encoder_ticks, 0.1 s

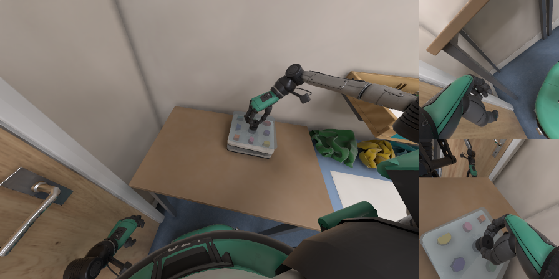R joints 82 68 -91 77 126 -71 -86, 477 -352 920, -1 -1 -100, 9 100 -1, 28, tips 15 25 124, 23 66 125, 6 68 125, -10 40 65, -21 39 58. L joints -36 32 -7 108 34 -27 -20, 245 238 644, 0 1 -100, -88 47 1, 40, tips 15 -19 125, 21 -74 125, 4 -74 125, -12 -75 122, -27 -77 109. Torso joints 302. Base. Camera 105 -22 1351, 60 -19 -78, -28 -96 2
2977,2819,1008,2925,3482,1242,1069,28,15,25,124,23,66,125,6,68,125,-10,40,65,-21,39,58,1634,2415,1964,3281,2436,1738,1817,40,15,-19,125,21,-74,125,4,-74,125,-12,-75,122,-27,-77,109,302,0,0,2048

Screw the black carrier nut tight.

2997,2922,966,3081,3408,1463,1370,12,19,57,113,21,50,120,5,49,117,-10,40,62,-20,40,55,1636,2415,1962,3277,2436,1739,1817,40,15,-19,124,21,-75,125,4,-75,125,-12,-75,122,-27,-77,109,303,0,0,2048
